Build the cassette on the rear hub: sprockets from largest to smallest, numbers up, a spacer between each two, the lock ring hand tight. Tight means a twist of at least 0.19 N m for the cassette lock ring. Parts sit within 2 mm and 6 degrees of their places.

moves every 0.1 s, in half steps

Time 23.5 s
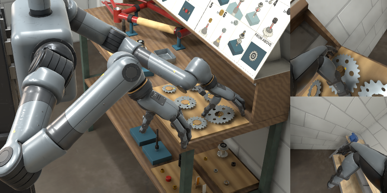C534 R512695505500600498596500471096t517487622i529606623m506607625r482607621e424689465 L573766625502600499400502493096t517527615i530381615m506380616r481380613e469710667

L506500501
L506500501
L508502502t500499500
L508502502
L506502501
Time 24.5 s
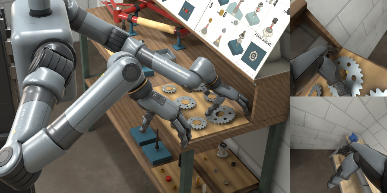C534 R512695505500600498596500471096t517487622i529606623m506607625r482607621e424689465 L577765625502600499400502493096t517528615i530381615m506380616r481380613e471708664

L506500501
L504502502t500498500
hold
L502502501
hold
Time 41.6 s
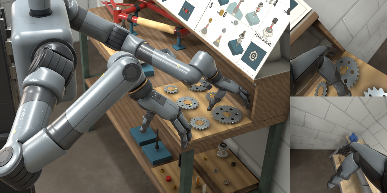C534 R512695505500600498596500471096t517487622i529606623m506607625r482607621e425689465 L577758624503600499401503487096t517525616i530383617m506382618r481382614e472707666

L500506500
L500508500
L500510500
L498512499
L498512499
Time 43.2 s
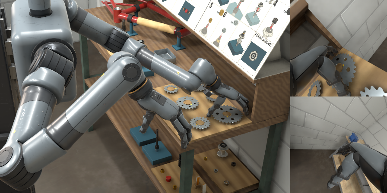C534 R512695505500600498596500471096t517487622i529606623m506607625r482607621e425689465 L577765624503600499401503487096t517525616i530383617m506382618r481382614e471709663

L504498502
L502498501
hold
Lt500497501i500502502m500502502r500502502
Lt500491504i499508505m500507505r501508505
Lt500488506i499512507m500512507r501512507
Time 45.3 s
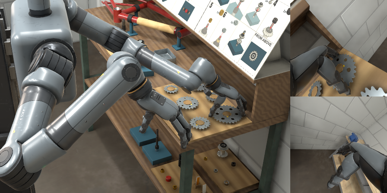C534 R512695505500600498596500471096t517487622i529606623m506607625r482607621e424689465 L577764624503600499401503487096t517518620i529394623m506393624r483401621e472708663

L502502501t499481504i499514504
L502500501t499480504i499515504m500511501
L502500501t499479504i499515504
L502498501t499477504i499515504m500512501
L502496501
L502496501t499475505i500516504
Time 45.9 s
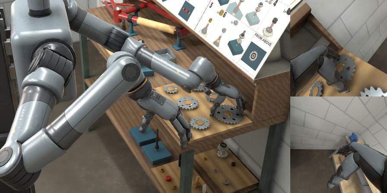C534 R512695504500600498596499471096t517487622i529606623m506607625r482607621e425689465 L577763624504600499401504487085t516505623i528405627m506401625r483404622e472708664

L505502504t501477504i499515502m500511501r500502500
Lt502486502i499512500m500507500r500502500
L500502500t501490502i499515498m500511499r500501500
Lt501495502i499510498m500508499
Lt501499501i500506498
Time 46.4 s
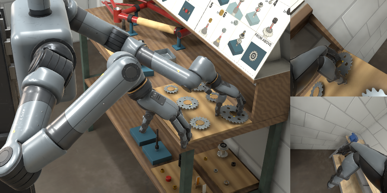C534 R512695505500600498596500471096t517487622i529606623m506607625r482607621e425689465 L577762624504600499401504487063t516495626i527416625m506414624r483406622e472708664

L499506502t501501500m500502500r500499499
Lt501502499m500501500
L499502502t500506499i501495501m500495501r500495499
L499500502t500514497i502483499m500483500r499489499
L499494502t500519495i502475496m500482499r499488498
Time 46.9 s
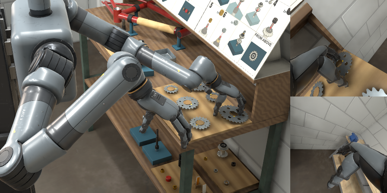C534 R512695505500600498596500471096t517487622i529606623m506607625r482607621e424689465 L577762624504600499401503487085t517505624i528405625m506403625r482397620e472708664

L500486500i502480496m500481498r499490498
L499482502499500502500m500489498r499494499
L500482504e507486508
L504484506500500504500
L506488507
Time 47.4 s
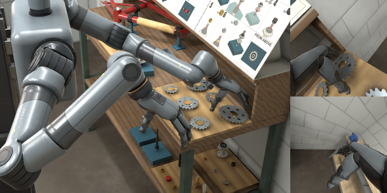C534 R512695505500600498596500471096t517487622i529606623m506607625r482607621e424689465 L578758625501600499401501487096t517517620i530390621m506389623r482389619e473705665

L504494506
L502496505499500502500
L501496503
hold
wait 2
Lt505497501i500498499m500499500
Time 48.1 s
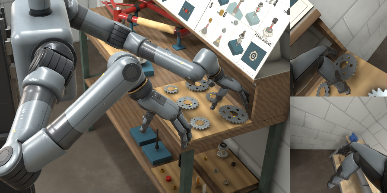C534 R512695505500600498596500471096t517487622i529606623m506607625r482607621e424689465 L578757626500600499401500487096t517517620i530390621m506389623r482389619e473704665

Lt534476503i501494497m500493499r500497499
Lt557445492i502482489m500481495r499489495
Lt553418471i503473480m500470488r498482491
Lt516409455i502479484m500471485r497475484
Lt483431462m500480487r498483488
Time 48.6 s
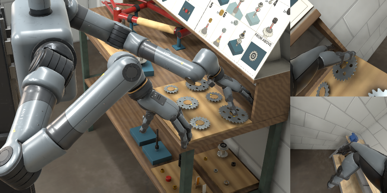C534 R512695505500600498596500471096t517487622i529606623m506607625r482607621e424689465 L578757626500600499401500487057t584435595i533363604m506358612r480370609e474704665

Li500496496m500489490r499490492
Lt486489495i500501501m500497496
Lt495505505i497522517m500521514r501506505
Lt495520511i494555528m500571519r504543518
Lt485533512i492576521m500599486r508586500
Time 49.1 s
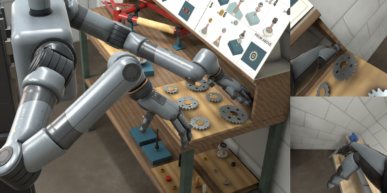C534 R512695505500600498596500471096t517487622i529606623m506607625r482607621e424689465 L578757626500600498401500487008t559406581i530384619m506378621r480374612e473704665

Lt473542504i494564506m500578457r507586463
Lt470539496m500535459r504551449
Lt480523495m500507482r501514465
Lt490510495i500502499m500502493
Lt490503494i500496502m500500495r500500496
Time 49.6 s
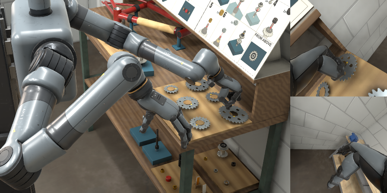C534 R512695505500600498596500471096t517487622i529606623m506607625r482607621e424689465 L578757626500600499401500487000t535451586i523461620m506456579r487460568e473704665

Lt490505496
L500502500t490503494i501494503
L500504500t490502494
L500508500t490503496
L500508500t490502495
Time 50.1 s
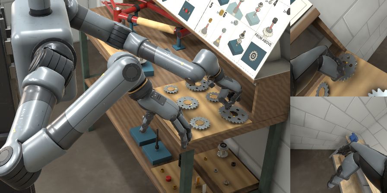C534 R512695505500600498596500471096t517487622i529606623m506607625r482607621e424689465 L578758626500600498401500487000t535452586i523464619m506456575r487459567e473705665

L500508500t490503496
L500510500t490502495
L497510501t490503496
L497508501t490503495
L500508500t490503496
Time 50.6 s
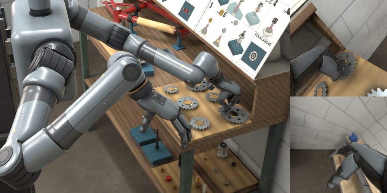C534 R512695505500600498596500471096t517487622i529606623m506607625r482607621e424689465 L578761626500600499401500487000t535452586i523465619m506456575r487459567e473705664

L500508500t490502495
Lt490502496
L497502501t490502495
L496502500t490502496i501490504
L496502500t490502495i501489505
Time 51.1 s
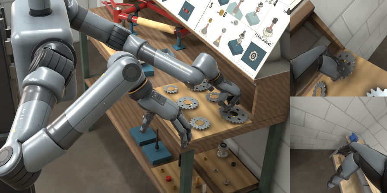C534 R512695505500600498596500471096t517487622i529606623m506607625r482607621e424689465 L578762626500600499401500487000t535452586i523464619m506456575r487459567e473706664

L493502501t490502496i501488505
L493500501t490502495i501486506
L492500498t490502496i501485506
L492500498t490502495i501484507
L492500498t490502496i501483507
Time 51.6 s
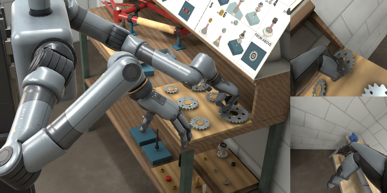C534 R512695505500600498596500471096t517487622i529606623m506607625r482607621e424689465 L576762626500600498401500487000t535452586i523464619m506456575r487459567e472707666

L492500498t490502495i502481507
L491500500t490503496i502480508
L491500500t490503495i502480507
L492500498t490504496i502479507
L492502498t490503495i502478508
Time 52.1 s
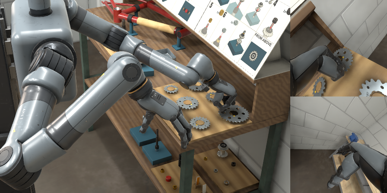C534 R512695505500600498596500471096t517487622i529606623m506607625r482607621e424689465 L574762626500600499401500487000t535452586i523462620m506456575r487459567e470708667

L492500498t490503496i502476508
L492500498t490503494
L492502498t490504494i502474508
L492502498t490503494i502474508
L492502498t490505496i502474507
